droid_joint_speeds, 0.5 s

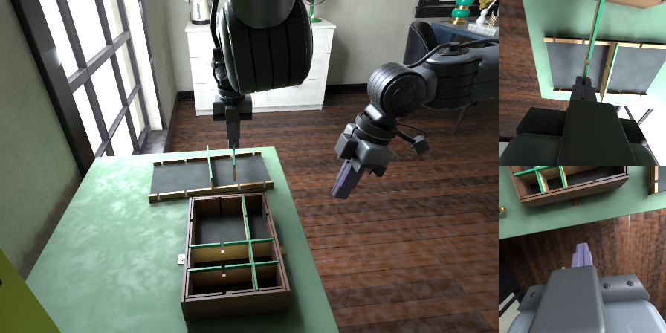R joints -8 22 -65 102 -18 -64 -6, 125 29 148, 0 26 -97, 100 0 0, 0. L joints -4 -8 -1 81 33 -75 145, 385 221 122, 0 0 -100, 6 100 0, 4. Torso joints 693. Camera -300 254 518, 82 -9 -57, -11 -99 0

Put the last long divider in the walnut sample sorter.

[0.00, 0.00, 0.00, 0.00, 0.00, 0.00, 0.00, 1.00, -0.20, 0.11, -0.06, 0.20, -0.32, -0.05, -0.31, 1.00, 0.000]
